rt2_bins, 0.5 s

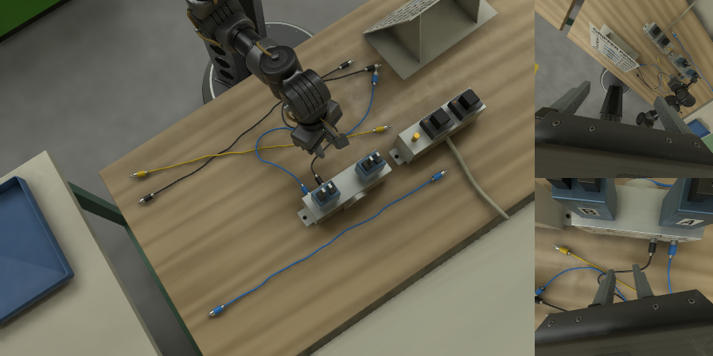R 405 -369 80, 26 -5 -97, -15 -99 1, 30. L 457 0 571, 0 0 -100, 0 -100 0, 110. Base. Camera 535 -691 1111, -19 18 -96, 87 48 -8

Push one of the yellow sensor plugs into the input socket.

0 140 159 126 130 128 187 186 128 128 128 128 128 128 0 128 128 128
